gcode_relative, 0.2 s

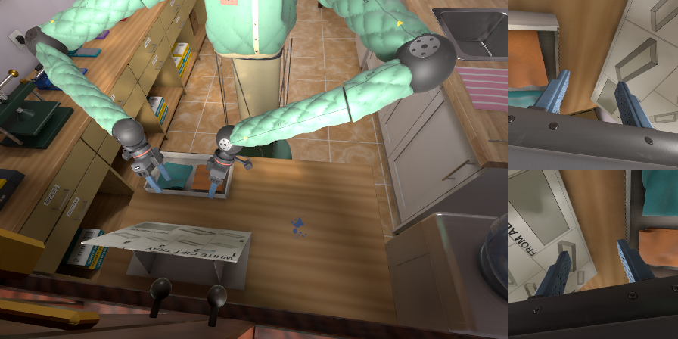R 721 -241 140, 39 35 -85, -91 0 -42, 63. L 723 -52 138, 39 -34 -85, 91 0 42, 62. Base. Camera 1078 174 868, -52 -11 -85, -12 99 -5

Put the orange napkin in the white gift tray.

T1 G91 G1 X-26.5 Y-12.8 Z21.4 A-0.2 B2.1 C0.4 S70.1
T2 G91 G1 X-26.3 Y4.2 Z21.4 A-0.4 B2.1 C-0.2 S69.3
